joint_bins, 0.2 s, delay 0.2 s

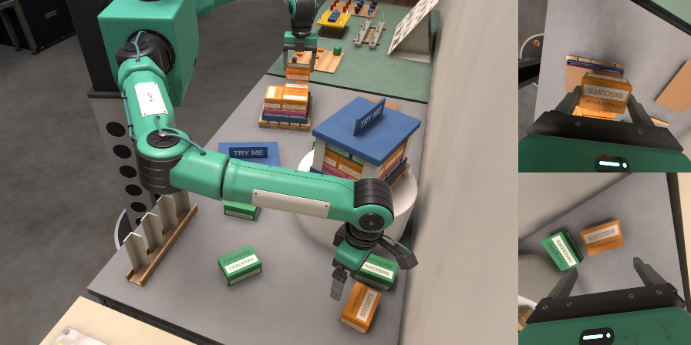R joints 93 71 -97 63 -86 87 -153, 584 -693 104, -1 1 -100, -58 -82 -1, 106. L joints 98 39 -93 116 96 -89 -20, 503 130 159, 1 0 -100, 99 -11 1, 84. Torso joints 591. Base. Camera 415 -1155 778, -3 75 -66, 100 4 0

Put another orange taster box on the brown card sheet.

124 120 128 112 130 126 123 247 128 128 128 128 128 128 128 178 128 128 128 128
